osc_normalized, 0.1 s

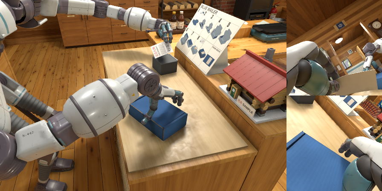R 745 -258 839, 2 1 -100, 75 67 2, 119, tips 22 -39 135, 30 150 139, 5 151 140. L 805 237 962, 14 -84 -52, -9 51 -85, 0, tips 21 -53 152, 30 -69 154, 6 -69 154. Base. Camera 675 -920 1388, -1 82 -57, 100 0 -1

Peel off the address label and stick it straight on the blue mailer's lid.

[0.000, 0.000, 0.044, 0.000, 0.000, 0.000, -1.00, 0.000, 0.010, 0.006, 0.000, 0.000, 0.000, 0.000, 0.000, 0.000, 0.000, 0.000, 0.000, 0.000, 0.000, 0.000, 1.00, 0.000, 0.000, 0.000, 0.000, 0.000, 0.000, 0.000, 0.000, 0.000, 0.000, 0.000, 0.000]
